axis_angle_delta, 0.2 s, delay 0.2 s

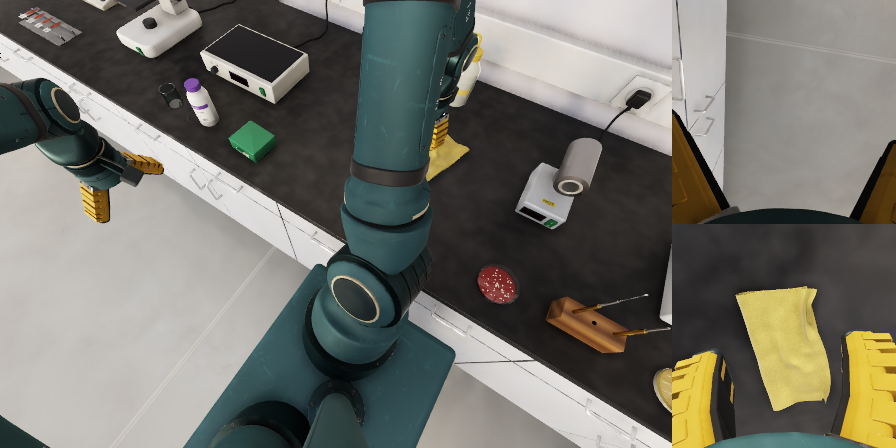R 150 -571 156, 0 0 -100, 93 -36 0, 61. L 530 -85 203, 0 0 -100, 0 100 0, 87. Camera 44 -52 672, 24 -37 -90, -83 -55 0

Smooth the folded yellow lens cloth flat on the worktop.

done
